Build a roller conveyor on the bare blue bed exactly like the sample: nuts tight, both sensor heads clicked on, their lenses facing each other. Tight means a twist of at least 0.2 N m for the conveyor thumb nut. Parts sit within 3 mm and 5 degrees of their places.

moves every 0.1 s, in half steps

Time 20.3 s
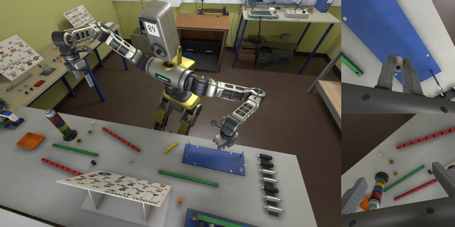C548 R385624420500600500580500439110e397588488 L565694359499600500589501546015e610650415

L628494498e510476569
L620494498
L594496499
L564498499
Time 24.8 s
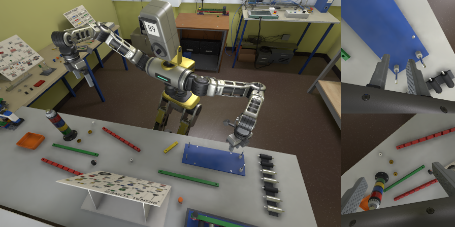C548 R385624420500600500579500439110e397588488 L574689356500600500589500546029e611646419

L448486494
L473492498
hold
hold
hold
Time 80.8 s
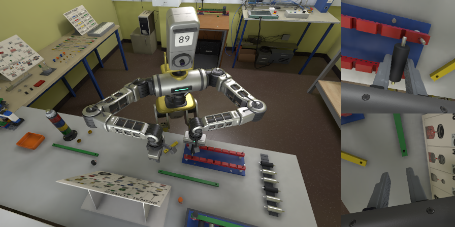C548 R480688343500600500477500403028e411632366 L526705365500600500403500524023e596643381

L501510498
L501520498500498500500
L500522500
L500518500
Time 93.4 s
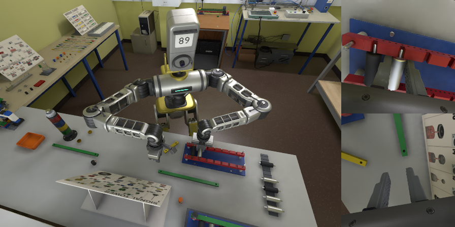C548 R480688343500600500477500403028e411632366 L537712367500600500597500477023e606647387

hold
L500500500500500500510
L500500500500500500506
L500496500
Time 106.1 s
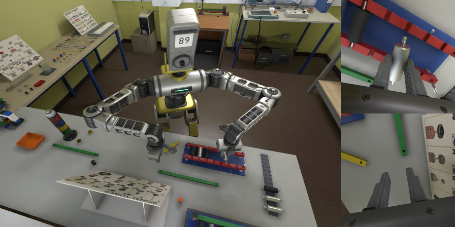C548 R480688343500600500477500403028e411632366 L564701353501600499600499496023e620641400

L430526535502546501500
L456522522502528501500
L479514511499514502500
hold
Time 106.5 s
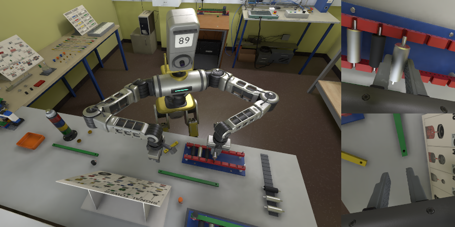C548 R480688343500600500477500403028e411632366 L555705358500600499597500477023e616643396

hold
hold
L500508500
L500518500
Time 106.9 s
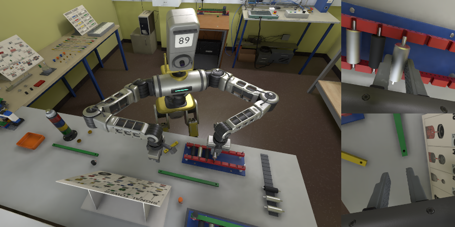C548 R480688343500600500477500403028e411632366 L555706358500600499597500477023e616643396

L500522500
L501518498
L500516500
L500516500
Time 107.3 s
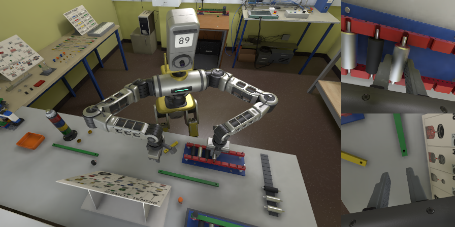C548 R480688343500600500477500403028e411632366 L555710358500600499597500477023e616645396

L500512500
L500508500
hold
hold
hold
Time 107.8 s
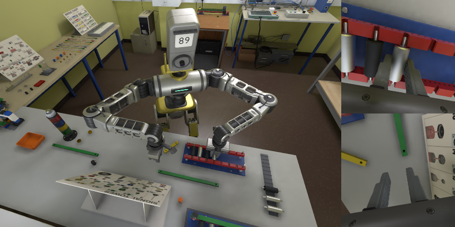C548 R480688343500600500477500403028e411632366 L555712358500600499597500477023e616646396

L500500500500500500510
L500500500500500500506
hold
hold
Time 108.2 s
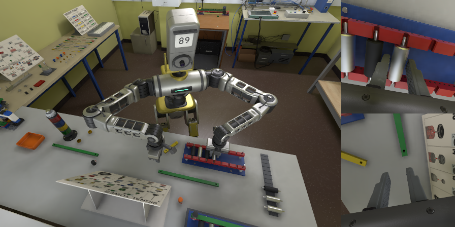C548 R480688343500600500477500403028e411632366 L555712358500600499597500477029e616646396

L500490500
L502474501
L517458503
L544446505
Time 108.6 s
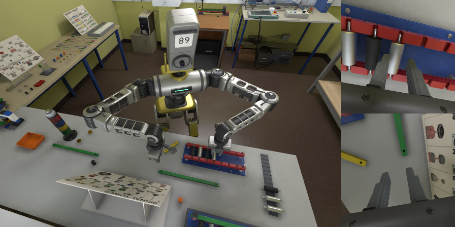C548 R479688343500600500477500403028e411632366 L558705358500600499597500477029e617644397

L568448511
L585464514e544476562
L579478513e538484558
L558486509
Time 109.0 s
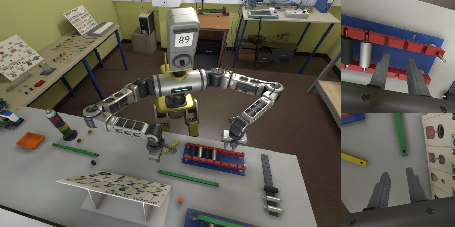C548 R480688343500600500477500403028e411632366 L575697361500600499597500477029e627639410

L534494506
L513498501
hold
L500500500
hold
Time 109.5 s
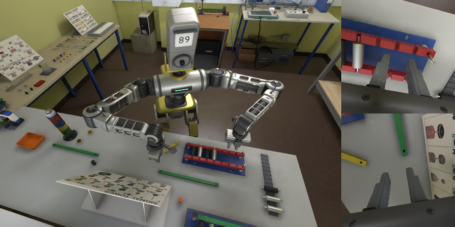C548 R480688343500600500477500403028e411632366 L578697361500600499597500477029e628639413

B500500497
B500500487
B500500473
B500500460
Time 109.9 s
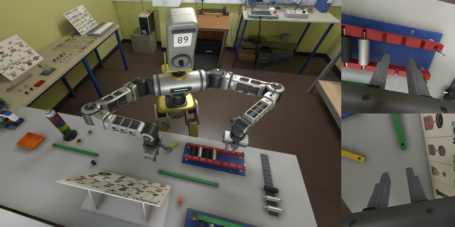C548 R474688345500600500471500404028e408632370 L573697357500600499596500472029e627639408

R497500501 L498500499500502500500 B500500449
L498500499 B500500440
B500500433
L498500499 B500500429
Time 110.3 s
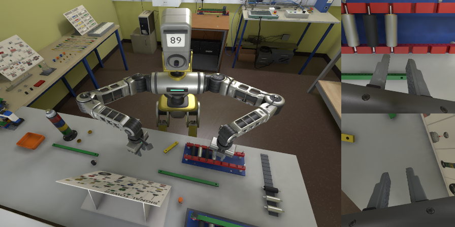C548 R456688351500600500456500410028e395632389 L556697347500600499590500456029e617639386

B500500428
B500500430
B500500435
B500500443
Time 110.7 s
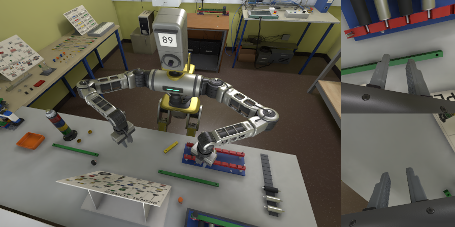C548 R435688366500600500436500423028e385632415 L530697338500600500577500436029e601639364

B500500452
B500500463
L502498501 B500500476
R501500498 B500500490
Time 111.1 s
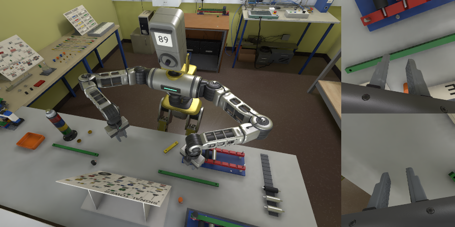C548 R427688373500600500428500430028e381632429 L519697336500600500570500428029e590639353

L503500499
hold
hold
R500500500
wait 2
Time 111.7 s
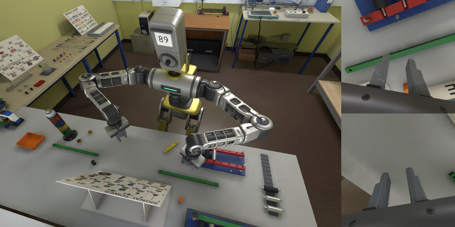C548 R427688373500600500429500430028e381632429 L520697336499600500570500428029e590639353

L520502494500488500500
L544504485500472500504
L573508476500454500500
L594510468500440500500
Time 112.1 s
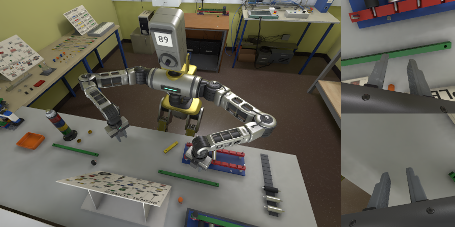C548 R427688373500600500429500430028e381632429 L529698333499600499583500444033e597640358

L607510462500432500500
L613510461500430500500
L614512462500430500500
L613512461500428500500
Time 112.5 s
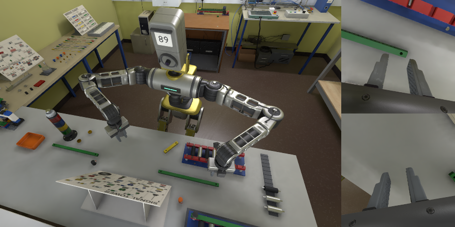C548 R427688373500600500429500430028e381632429 L554700325499600499600501494033e610642370

L613512461501428498500
L612512462501430498500
L613512463500430500500
L614510462500428500500
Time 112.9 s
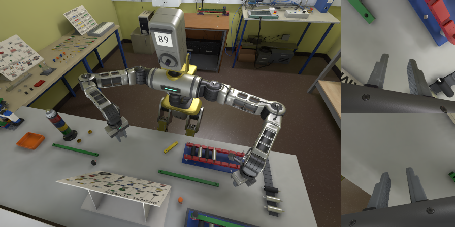C548 R427688373500600500429500430028e381632429 L576703317499600500591500542033e616643378

L613510461501428498500
L611512460499430497500
L607512462498432499500
L602510466498436499500
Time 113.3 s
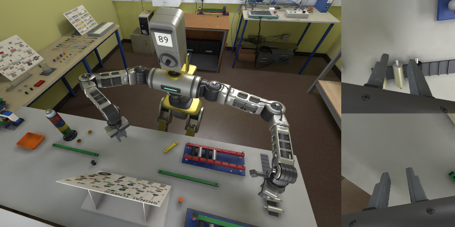C548 R427688373500600500429500430028e381632429 L604705308500600500549500587033e616644378

Re500502500 L579508473498450499500e486496480
L550506479500466500500
L523500488498484499500
L507500497
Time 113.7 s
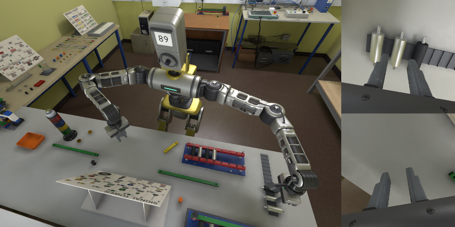C548 R427688373500600500429500430028e381632429 L617707303499600500523500597033e614643375

hold
L498500499
hold
hold
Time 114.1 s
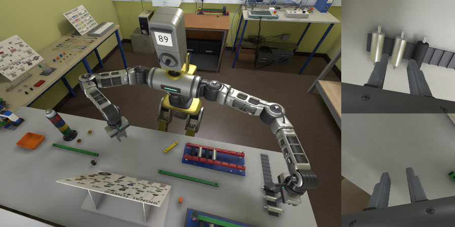C548 R427688373500600500429500430028e381632429 L617706303500600499524501597033e614643375

L500526500
L501552498
L501558498
L500550500
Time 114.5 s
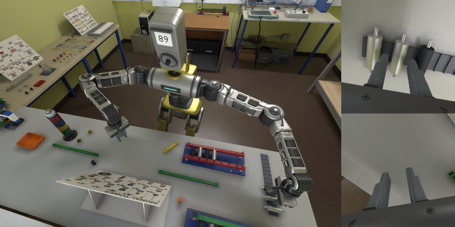C548 R427688373500600500429500430028e381632429 L617714303500600500524500597033e613645374

L500530500
hold
hold
L500498500500500500467
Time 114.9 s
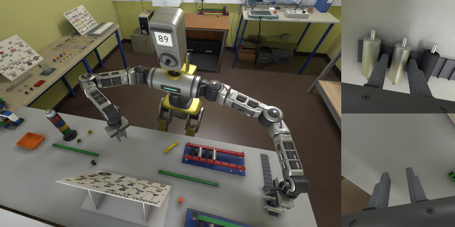C548 R427688373500600500429500430028e381632429 L617719303500600500524500597033e612646373

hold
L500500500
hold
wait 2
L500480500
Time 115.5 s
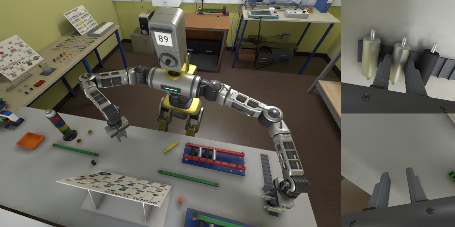C548 R427688373500600500429500430028e381632429 L617719303500600500524500597023e612646373

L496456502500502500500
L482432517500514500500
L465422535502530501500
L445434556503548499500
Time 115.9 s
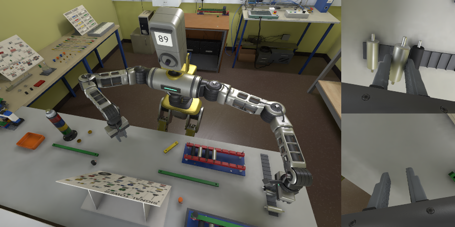C548 R427688373500600500429500430028e381632429 L613706307500600499535501594024e616643379

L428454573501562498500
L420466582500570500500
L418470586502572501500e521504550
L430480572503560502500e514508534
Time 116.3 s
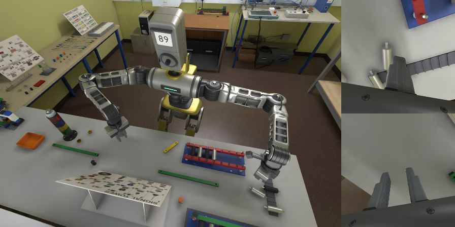C548 R427688373500600500429500430028e381633429 L598698322501600499572500570000e622643392

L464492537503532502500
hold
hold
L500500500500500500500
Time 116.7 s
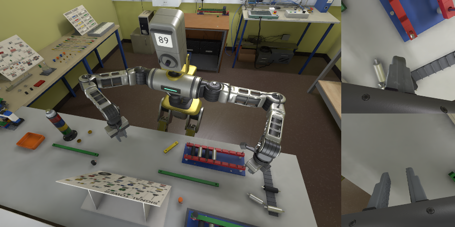C548 R427688373500600500429500430028e381633429 L592696328500600500584500554000e623643393

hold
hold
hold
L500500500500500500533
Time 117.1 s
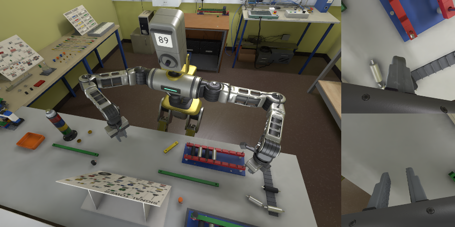C548 R427688373500600500429500430028e381633429 L592695328500600499584500553000e623643394

hold
hold
hold
L501504494500496500500
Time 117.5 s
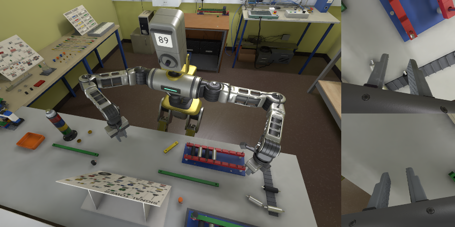C548 R427688373500600500429500430028e381633429 L592696328500600499584500554033e623643394

L504510479500490500500
L507520457500482500500
L510530433500470500500
L512538418500462500500
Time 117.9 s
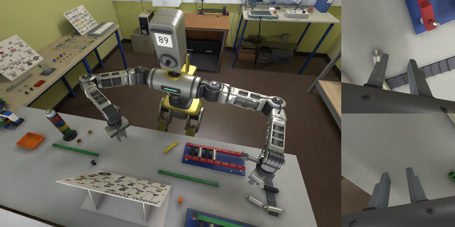C548 R427688373500600500429500430028e381633429 L593701317500600500573500568033e620643386

L513540412500460500500
L512534423500466500500
L508526444500476500500
L506516466498484499500
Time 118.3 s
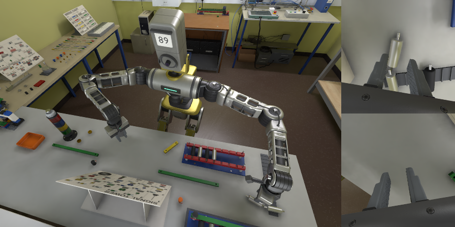C548 R427688373500600500429500430028e381633429 L596708302500600501556499583033e612645373

L502506485
L500500496
hold
hold
L500526500499500502500
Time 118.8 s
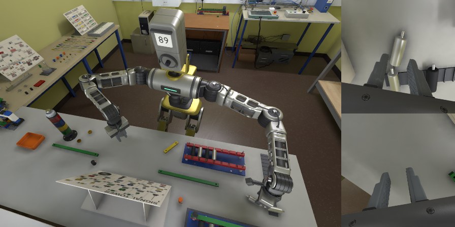C548 R427688373500600500429500430028e381633429 L596708301500600500555500584033e611646371

L500550500
L502558501
L500550500
L500528500
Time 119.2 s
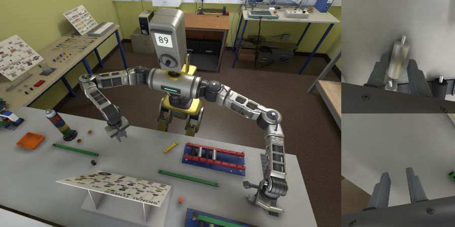C548 R427688373500600500429500430028e381633429 L596718301500600500554500584033e610648370

L500508500
hold
L500500500500500500467
hold
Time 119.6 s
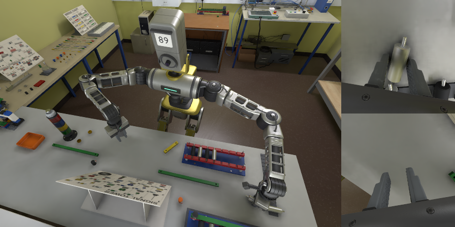C548 R427688373500600500429500430028e381633429 L596720301500600500554500584032e610648370

hold
hold
hold
hold
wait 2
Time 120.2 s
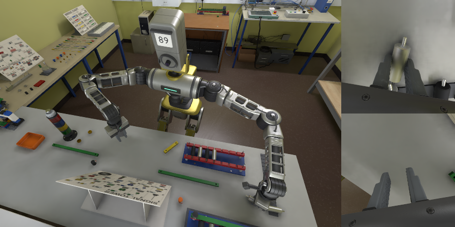C548 R427688373500600500429500430028e381633429 L596720301500600500554500584023e610648370

hold
hold
L500476500
L499448502
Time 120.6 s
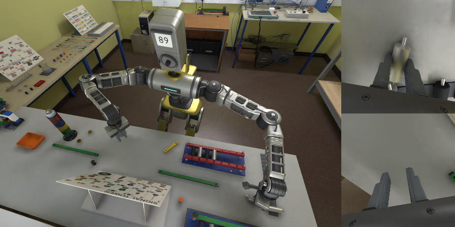C548 R427688373500600500429500430028e381633429 L596719301500600500555500584023e610648370

L493418512500508500500
L485404528500518500500
L464430563500540500500
L445466595503562499500
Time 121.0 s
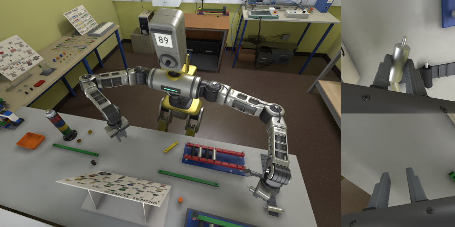C548 R427688373500600500429500430028e381633429 L593702306500600499563501578023e615644377

L437484612503572499500
L435490615502574501500
L435492615502574501500
L435496615502574501500
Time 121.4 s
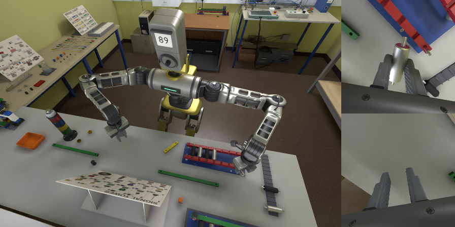C548 R427688373500600500429500430028e381633429 L578698333500600499596500527023e622643390

L435506611502572501500e513504536
Re500502500 L441516602503566499500e509508524
L460532569504546500500
L479540534503524502500
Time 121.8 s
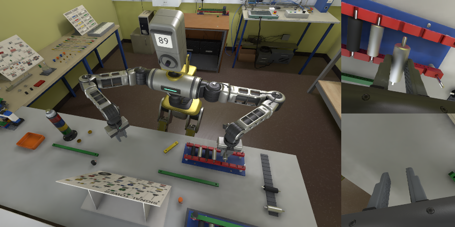C548 R427688373500600500429500430028e381633429 L566701354501600499598499481023e624643396

L492530514
hold
hold
hold
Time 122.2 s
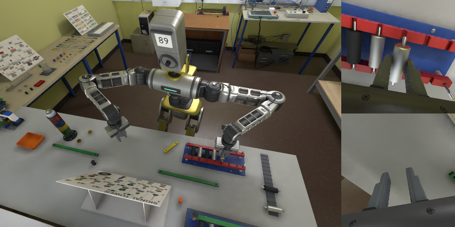C548 R427688373500600500429500430028e381633429 L565705355500600501597500477023e624643396

Re501490498 L500510500e501482498
L500520500e500484496
L500522500e500494496
L500518500e501502498
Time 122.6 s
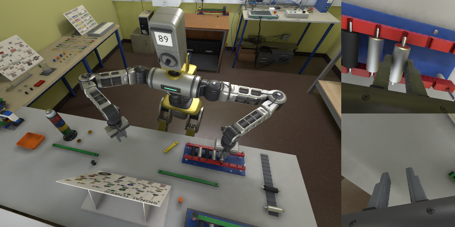C548 R427688373500600500429500430028e381632429 L565709355500600501597500477023e624641395

L499516502e501500498
L499514502e501500498
L500510500e501500498
L500508500e501500498
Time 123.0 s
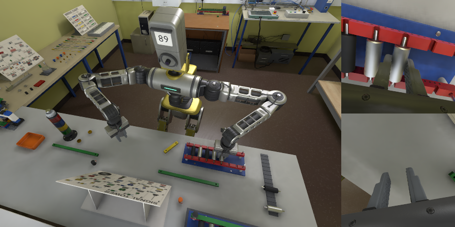C548 R427688373500600500429500430028e381632429 L565712355500600501597500477023e623641395

Le501502503
L501500498497500501500
hold
hold
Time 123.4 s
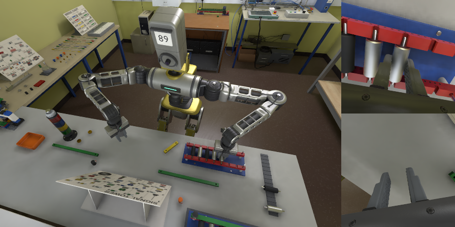C548 R427688373500600500429500430028e381632429 L565712355499600499597500477023e624641395

L499500502501500498510
L499500502500500500506
hold
hold
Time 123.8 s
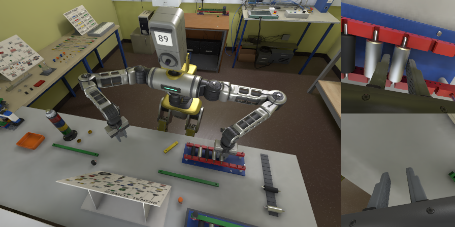C548 R427688373500600500429500430028e381632429 L565712355499600499597500477029e624641395

L500498500
L501480498
L508458495500496500500
L532446475500474500500
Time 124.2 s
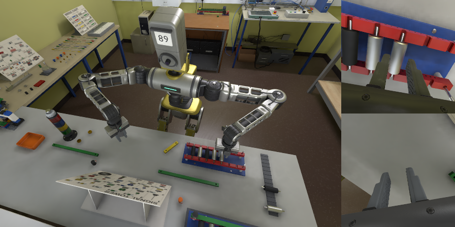C548 R427688373500600500429500430028e381632429 L567706354499600499598500481029e624641397

L558444454503450499504
L579456438503434499500
L592472429500424500500
L596494427498420499500e501504498
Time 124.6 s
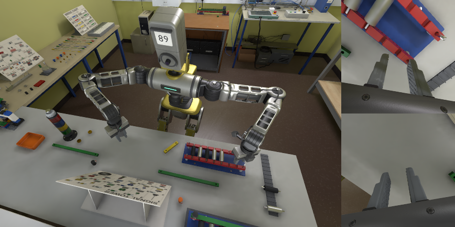C548 R427688373500600500429500430028e381632429 L585697340499600500594501534033e625640400

L596514427500420500500e498506485
L596526427500422500500e494506475
L596530427499422497500
L595530429499422497500
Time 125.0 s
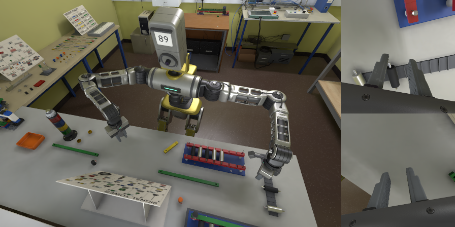C548 R427688373500600500429500430028e381632429 L606703324499600501558500581033e624642395

L587528433499428497500
L569522448499444497500
L545516464499462497500
L521508480498482499500
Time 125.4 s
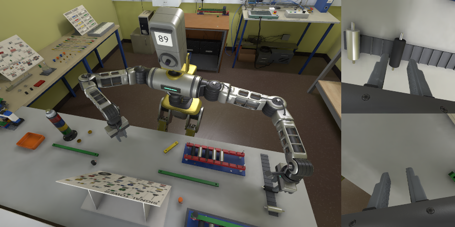C548 R427688373500600500429500430028e381632429 L619707314499600501523500597033e620643386

L506504494498496499500
hold
hold
L502526501498504499500
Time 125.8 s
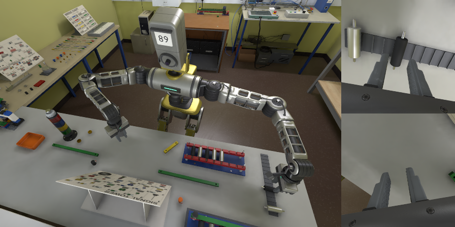C548 R427688373500600500429500430028e381632429 L619707314500600500523500597033e620643386

L502552501500506500500
L502558501
L500550500
L502530501
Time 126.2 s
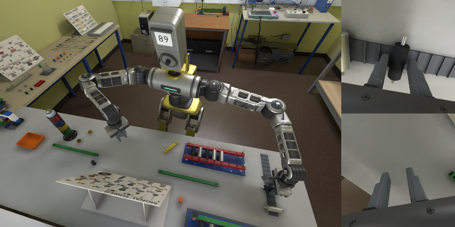C548 R427688373500600500429500430028e381632429 L620719314500600500526500597033e619644384

hold
hold
L498498499498500499467
hold
